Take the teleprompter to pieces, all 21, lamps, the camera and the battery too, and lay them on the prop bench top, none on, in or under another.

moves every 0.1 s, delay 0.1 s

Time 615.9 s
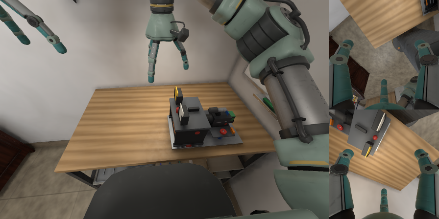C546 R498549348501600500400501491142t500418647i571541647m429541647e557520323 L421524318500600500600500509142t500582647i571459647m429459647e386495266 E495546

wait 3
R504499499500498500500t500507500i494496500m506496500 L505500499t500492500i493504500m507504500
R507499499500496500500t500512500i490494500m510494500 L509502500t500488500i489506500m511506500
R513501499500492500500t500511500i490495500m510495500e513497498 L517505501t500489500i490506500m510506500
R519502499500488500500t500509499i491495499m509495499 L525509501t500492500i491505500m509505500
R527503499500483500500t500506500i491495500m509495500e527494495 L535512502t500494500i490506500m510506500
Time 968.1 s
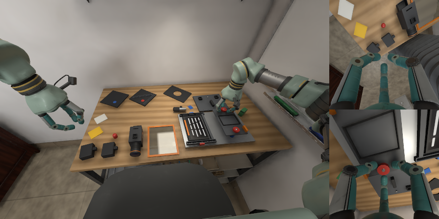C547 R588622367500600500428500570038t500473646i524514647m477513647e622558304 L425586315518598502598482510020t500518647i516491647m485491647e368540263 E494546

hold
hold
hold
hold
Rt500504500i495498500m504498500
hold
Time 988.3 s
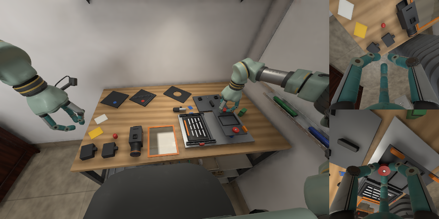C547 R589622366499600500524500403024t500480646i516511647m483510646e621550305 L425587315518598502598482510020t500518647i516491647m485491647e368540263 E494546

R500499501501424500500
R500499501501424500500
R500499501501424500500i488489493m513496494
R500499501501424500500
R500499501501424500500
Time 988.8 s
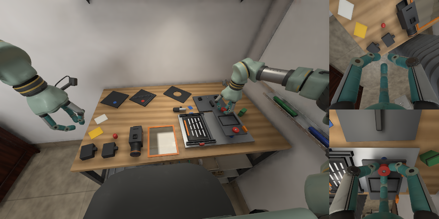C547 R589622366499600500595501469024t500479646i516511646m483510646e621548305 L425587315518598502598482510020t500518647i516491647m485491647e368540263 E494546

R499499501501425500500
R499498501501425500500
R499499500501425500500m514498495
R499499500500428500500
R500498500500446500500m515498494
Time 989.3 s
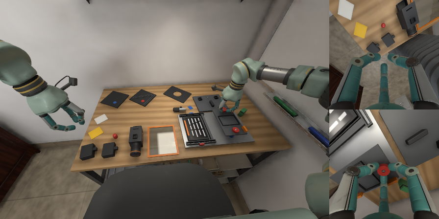C547 R589622367499600500578501563024t500479646i516510646m483509646e620546305 L425587315518598502598482510020t500518647i516491647m485491647e368540263 E494546

R500496500
hold
hold
hold
hold
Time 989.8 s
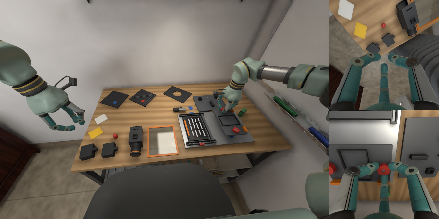C547 R589622367499600499540501591024t500478646i517509646m484509646e620545305 L425587315518598502598482510020t500518647i516491647m485491647e368540263 E494546

Rm513498495
hold
Rt500507497i490494495m509498496
R499498499t500502499i496498499m503499499
Rt500499500i501500500m499500500
Rt500498500i502501500m498501500
R499499498500503500500t500497500i503501500m498502500
R499499498500522500500t500496500i504502500m497503500
R499499498500544500500t500497500
R500499498500562500500t500500499i503502500m497502500
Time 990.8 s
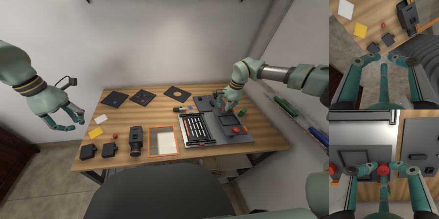C547 R589622367499600500544501590032t500474647i520511647m480511647e620545305 L425587315518598502598482510020t500518647i516491647m485491647e368540263 E494546

R500499498500571500500t500501500i502502500
R500500499500574500500m498501500
R500500499500575500500
R501499500500575500500
R501499499500575500500
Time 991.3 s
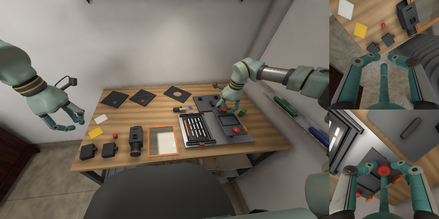C547 R589622367499600500598501522037t500473647i523513647m477513647e621547305 L425587315518598502598482510020t500518647i516491647m485491647e368540263 E494546

R500499499500575500500
R500499499500575500500
R499498499500576501500
R500498499500576500500
R500498499500576500500
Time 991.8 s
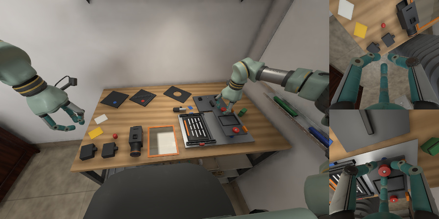C547 R589622366499600501571501429037t500474647i523513647m477513647e621550305 L425587315518598502598482510020t500518647i516491647m485491647e368540263 E494546

R500499499500575500500
R500500499500575500500
R500500499500575500500
R500499499500575500500
R500498499500575500500e498505502
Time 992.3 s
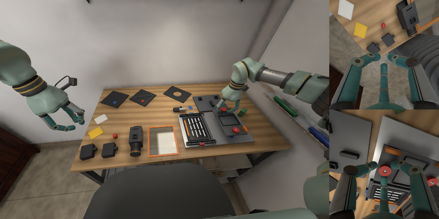C547 R589622366500600501478501402037t500474647i523513647m477513647e622553304 L425587315518598502598482510020t500518647i516491647m485491647e368540263 E494546

R500498499500576501500
R500498499500576501500
R500499498500576500500
R500499498500575500500
R500499498500575500500
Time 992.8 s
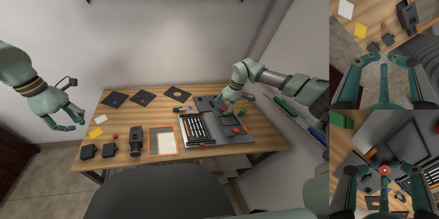C547 R588622366500600500406500467037t500474647i523513647m477513647e622556304 L425588315518598502598482510020t500518647i516491647m485491647e368540263 E494546

R500499498500575500500
R500499499500575500500
R500499499500572501500
R500499499500553501500
R500499499500531500500
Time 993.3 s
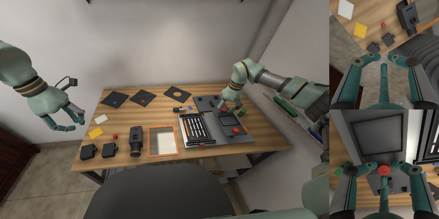C547 R588622367500600500421500561037t500474647i523513647m477513647e622560304 L425588315518598502598482510020t500518647i516491647m485491647e368540263 E494546

R500499499500513500500
hold
hold
hold
Rt500504500i496497500m504498500
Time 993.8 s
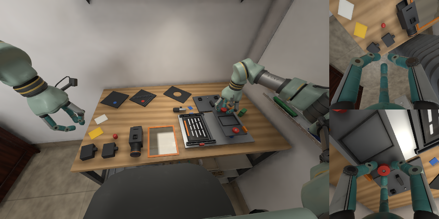C547 R588623367500600500441500580037t500474647i523513647m477513647e622561304 L425588315518598502598482510020t500518647i516491647m485491647e368540263 E494546

Rt500505500i495497500
Rt500505500i495497500m505498500
Rt500505500i495497500m505497500
Rt500500499i495497500m504497500
Rt500499500i499500499m505497500
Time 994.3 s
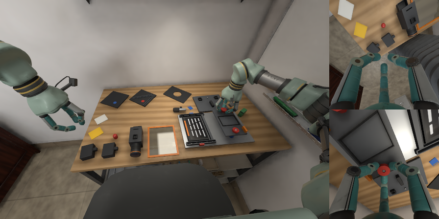C547 R588623367500600500441500580026t500478647i518510648m482510647e622561304 L425588315518598502598482510020t500518647i516491647m485491647e368540263 E494546

Rt500504498i495497497m504498498
Rt500509497i491495495m508496496
Rt500511496i488493494m510494494
Rt500509497i490494496m508495496
Rm507495496
Rt500508497
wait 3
Ri490493495m508494496
R500498499500497500500
R500498499500478500500t500509497
R501498499500456500500i490492494m509494495
R501498499500438500500
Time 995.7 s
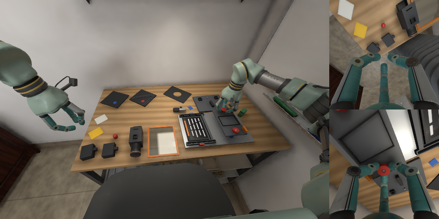C547 R588623367500600500437500578024t500479647i517510647m483509646e622561304 L425588315518598502598482510020t500518647i516491647m485491647e368540263 E494546

R500498499501429500500t500509496m510494495
R500498499501426500500i490491494
R500498499501425500500t500510495i488490493m511493494
R501498500501425500500
R501498500500425500500t500510496
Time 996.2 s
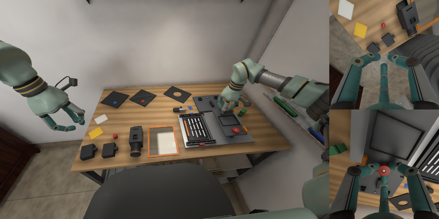C547 R588623366500600500400500500023t500480646i517510647m484510646e622558304 L425588315518598502598482510020t500518647i516491647m485491647e368540263 E494546

R501498500501424500500m511492494
R500498500501424499500
R500498500501424500500
R500498500501425500500
R500498501501425500500
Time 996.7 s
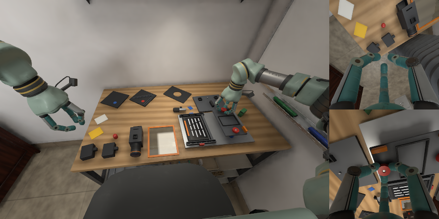C547 R589623366500600500447500415023t500480646i517510647m484510646e622555304 L425588315518598502598482510020t500518647i516491647m485491647e368540263 E494546

R500498501501425500500
R500498501501424500500i489488493
R500498501501424500500
R500498501501424500500
R500498501501424500500
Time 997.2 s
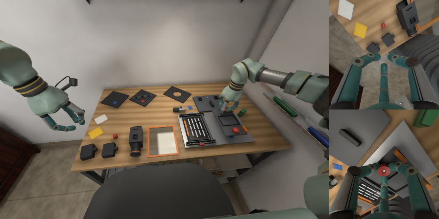C547 R589623366499600500543501410023t500480646i516511647m483510646e622552305 L425588315518598502598482510020t500518647i516491647m485491647e368540263 E494546

R500497501501424500500
R499497501501424500500
R499498501501425500500
R498498501501425500500
R498498500501425500500
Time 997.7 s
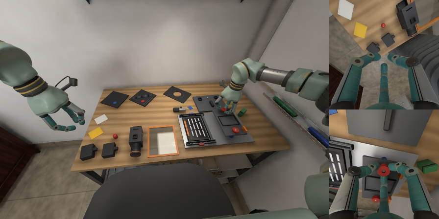C547 R589622366499600500599501488023t500480646i516510646m483509646e621549305 L425588315518598502598482510020t500518647i516491647m485491647e368540263 E494546

R498498500501424500500e494491504
R498498500501424500500i491488494m513494494
R499498500500428500500
R499497500500447500500
R499496499500468500500
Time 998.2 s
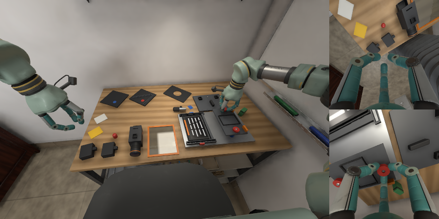C547 R589621367499600500563501577023t500479647i516510646m483509646e620545305 L425586315518598502598482510020t500518647i516491647m485491647e368540263 E494546

R499496499
R499496499
hold
hold
hold
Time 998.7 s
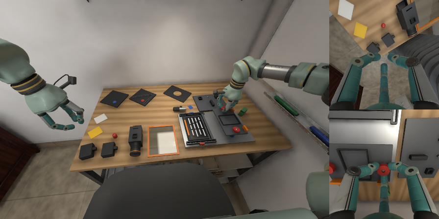C547 R589621367499600499540501592024t500478647i517509647m483509646e620543305 L425586315518598502598482510020t500518647i516491647m485491647e368540263 E494546

R499497499t500506498i495494497m506496497
R498498499t500501500i499500500m501500500
Rt500499500i501501500m499501500
R498498499500504500500t500497500i502501500m498501500
R499499499500523500500t500496499i504501499m497502499
R500499499500544500500t500495499i506503499m496503499
R501499499500562500500t500497500i505503500m496503500
R502499498500571500500t500499500m497502500
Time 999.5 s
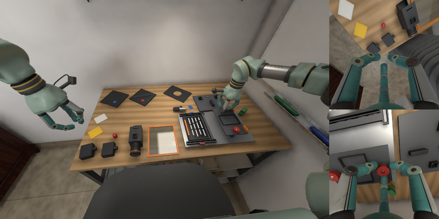C547 R589620367499600500562501578035t500473646i521512646m478513646e620544305 L425586315518598502598482510020t500518647i516491647m485491647e368540263 E494546

R501499498500574500500m499500500
R501498498500575500500
R500498499500575500500
R500499498500575500500
R500499498500575500500
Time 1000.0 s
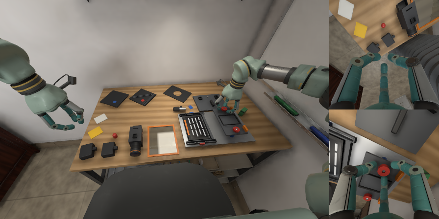C547 R589620367499600501600501492038t500473647i523513647m476514646e621546305 L425586315518598502598482510020t500518647i516491647m485491647e368540263 E494546

R500499498500576500500
R501499499500576500500
R500499499500576501500
R500499499500575501500
R500499498500575501500
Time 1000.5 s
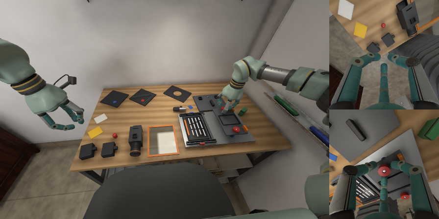C547 R589620366500600501546501411038t500473647i523513647m476514646e621549304 L425586315518598502598482510020t500518647i516491647m485491647e368540263 E494546

R500498498500575500500
R500499498500575500500
R499498499499575500500e497505503
R500498500500575500500
R500498500500576500500
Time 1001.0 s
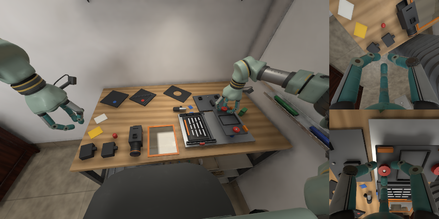C547 R589620366500600501450501413038t500473647i523513647m476514646e622552304 L425586315518598502598482510020t500518647i516491647m485491647e368540263 E494546

R500499499500576500500
R500499499500576500500
R499499499500575501500
R499499499500575501500
R499499499500575500500
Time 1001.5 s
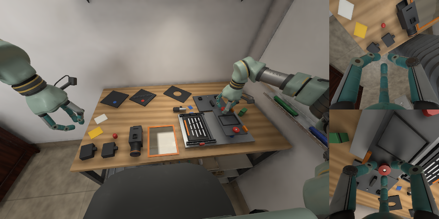C547 R588621366500600500400500496038t500473647i523513647m476514646e622555304 L425587315518598502598482510020t500518647i516491647m485491647e368540263 E494546

R499499499500575500500
R500498499500572500500
R500498499500553500500
R500498499500531501500
R500499499500513500500
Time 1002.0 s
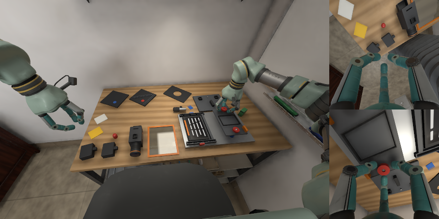C547 R588621367500600500435500576038t500473647i523513647m476513646e622559304 L425587315518598502598482510020t500518647i516491647m485491647e368540263 E494546

R500499499
hold
hold
Rt500504500i496498500m503498500
Rt500505500i495498500m504498500
Rt500505500i495498500m504498500
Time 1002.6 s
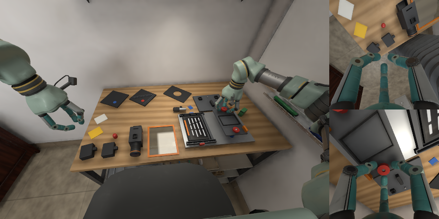C547 R588621367500600500441500580037t500474647i523513647m477513646e622560304 L425587315518598502598482510020t500518647i516491647m485491647e368540263 E494546

Rt500505500i495497500m504498500
Rt500500499i495497500m504498500
Rt500499499i500500499m504498500
Ri500500499m504498500
Rt500501500i497498499m501500500
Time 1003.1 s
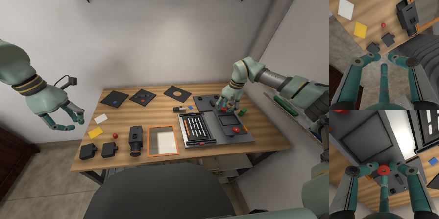C547 R588621367500600500440500580027t500476646i518511647m483510647e622560304 L425587315518598502598482510020t500518647i516491647m485491647e368540263 E494546

Rt500504499i492496498m504497498
Rt500508497i488493495m508495495
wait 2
R500498499500497500500t500506498i491494496
R500499499500478500500
R500499499500456500500
R501499499500438500500
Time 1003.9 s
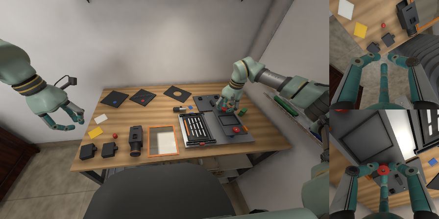C547 R588621367500600500437500578024t500477646i517510647m484509646e622559304 L425587315518598502598482510020t500518647i516491647m485491647e368540263 E494546

R501499499500429500500
R501499499500426500500t500507497i490494495
R501499500501425500500t500508497i488493494m509495496
R501499500501425500500t500509496i487492493m510494495e498488502
R502499500501425500500i486492493 Le501502502
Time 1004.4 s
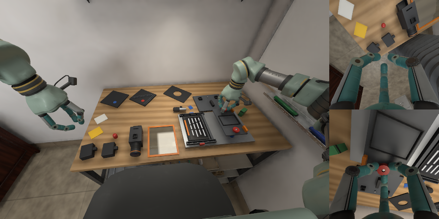C547 R588621366500600500400500499024t500478646i517510647m485509646e622556304 L425587315518598502598482510020t500518647i516491647m485491647e368540263 E494546

R502499500501425500500m510493495e497489502
R501499500501424500500t500508497
R501498500501424500500
R501499501501424500500
R501499501501425500500
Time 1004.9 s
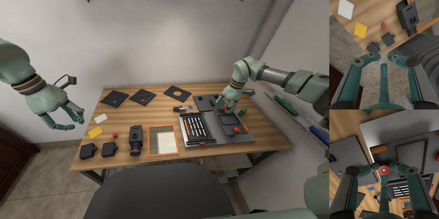C547 R589620366500600500447500415024t500479645i517511647m485510646e622552304 L425586315518598502598482510020t500518647i516491647m485491647e368540263 E494546

R501499501501425500500
R501499501501425500500
R500499501501424500500
R500498501501424500500
R499498501501424500500
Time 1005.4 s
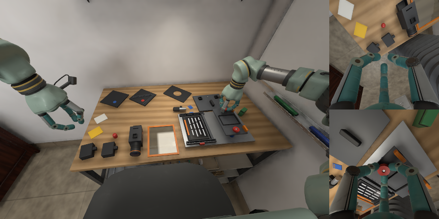C547 R589621366499600500543500410024t500479645i516511647m484510646e621549305 L425586315518598502598482510020t500518647i516491647m485491647e368540263 E494546

R499498501501424500500
R499499501501425500500
R499499500501425500500
R499499500501425500500
R499499500501424500500
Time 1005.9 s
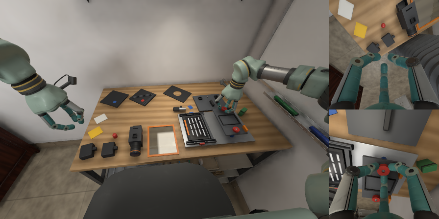C547 R590621367499600500599501488024t500479646i516511647m483509646e621547305 L425586315518598502598482510020t500518647i516491647m485491647e368540263 E494546

R499499500500424500500
R499499500500424500500
R499499499500428500500
R499498499500447500500i488491493m513494494
R499496499500469500500
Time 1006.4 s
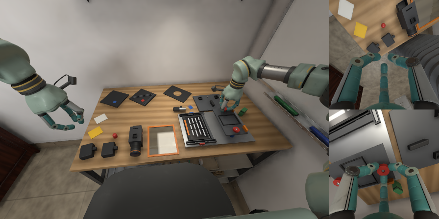C547 R589620367499600500563501577024t500478646i515510646m483509646e620545305 L425586315518598502598482510020t500518647i516491647m485491647e368540263 E494546

hold
Rt499507497i489492494m510495495
Rt499505498i491493495m508497497
hold
Ri491494495
